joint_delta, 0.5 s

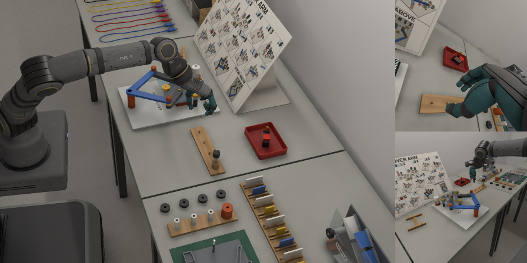R joints -126 -33 -109 85 -60 59 52, 578 -63 112, 0 0 -100, 90 -43 0, 37, tips 13 14 104, 18 64 105, 3 64 105. Torso joints 346. Camera 353 -1159 1134, 14 69 -71, 99 -16 4

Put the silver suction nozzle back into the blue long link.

R546385495374499480293501t500500500i500501500m500501500
